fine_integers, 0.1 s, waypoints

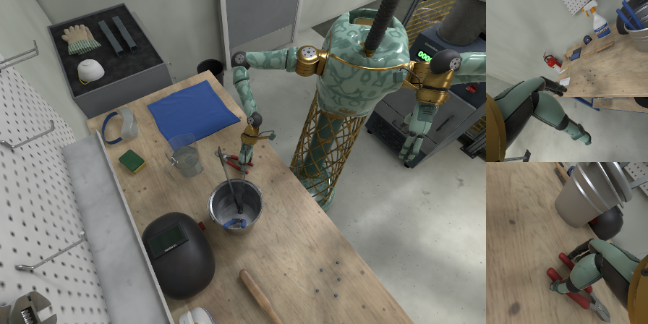R 360 -340 13, 0 0 -100, 97 -25 0, 31, tips 13 10 105, 12 70 106, 5 37 53. L 377 95 339, 0 0 -100, -100 0 0, 81, tips 13 10 103, 18 -89 104, 3 -89 105. Camera 857 -204 906, -49 -15 -86, -24 97 -3
36034,-33996,1258,-24808,-19262,24,3114,1283,1010,10504,1249,7020,10591,541,3748,5311,37682,9469,33865,-22224,22204,36,8060,1270,1026,10333,1783,-8897,10428,347,-8946,10526

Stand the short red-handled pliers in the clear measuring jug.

35910,-34258,2696,-24921,-19148,-104,1619,1352,3441,10026,1465,4606,10160,542,3700,5358,37728,9466,33844,-22217,22215,14,8060,1268,1026,10333,1784,-8897,10429,347,-8945,10527
